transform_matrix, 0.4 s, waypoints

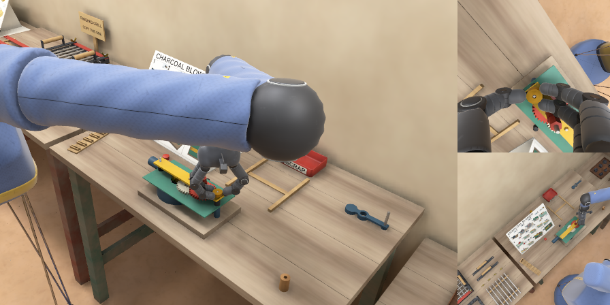R 562 -353 99, 0 0 -100, -82 57 0, 20, tips 0 -24 159, 15 19 160, -15 18 160. Base. Camera -59 -1086 889, 55 62 -56, 76 -65 4
matrix: -0.565 -0.825 0.000 0.562 -0.825 0.565 -0.002 -0.353 0.001 -0.001 -1.000 0.099; gripper: 0.020; thumb: 0.000 -0.024 0.159; index: 0.015 0.019 0.160; middle: -0.015 0.018 0.160
base: 0.000 0.000 0.000

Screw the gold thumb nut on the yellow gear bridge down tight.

gripper: 0.036; thumb: 0.000 -0.031 0.159; index: 0.015 0.029 0.160; middle: -0.015 0.029 0.160
